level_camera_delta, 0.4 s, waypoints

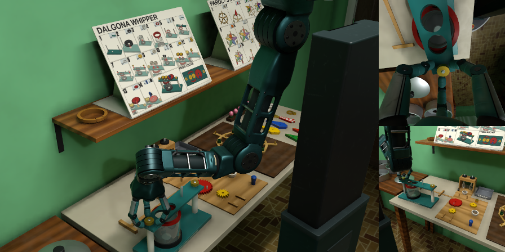R -115 758 901, -1 100 0, 23 0 -97, 36, tips 0 -26 153, 23 13 152, -23 13 153. Base. Camera 1698, 0 45 89, 100 0 0

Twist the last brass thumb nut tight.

R500499499500443499501t500500500i500500500m501499500 B500500500
